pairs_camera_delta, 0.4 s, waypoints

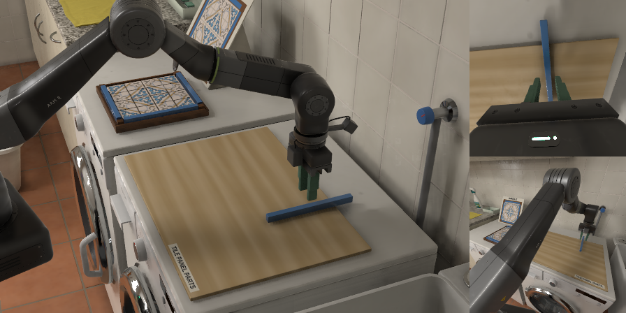R 157 71 1490, 1 84 54, 36 50 -79, 30. Base. Camera 928, -1 -84 -54

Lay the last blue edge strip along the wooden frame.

position x=+1 y=+25 z=+15 rotation rx=+0.0 ry=+0.4 rz=+0.3
